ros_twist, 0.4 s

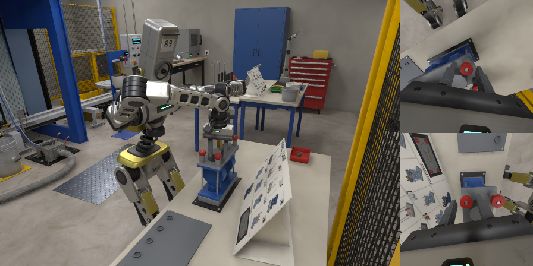R 454 -101 243, 0 0 -100, -95 -31 0, 45. L 364 89 243, 0 0 -100, 53 85 0, 45. Base. Camera 877 -859 696, -51 77 -39, 83 55 -1

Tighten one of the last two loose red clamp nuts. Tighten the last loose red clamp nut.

right_twist: {linear: {x: 0.000, y: -0.006, z: 0.079}, angular: {x: 0.00, y: 0.00, z: 0.00}}
right_gripper: {position: 0.045}
left_twist: {linear: {x: -0.004, y: 0.007, z: 0.086}, angular: {x: 0.00, y: 0.00, z: 0.02}}
left_gripper: {position: 0.045}
cmd_vel: {linear: {x: 0.000, y: 0.000}, angular: {z: 0.000}}
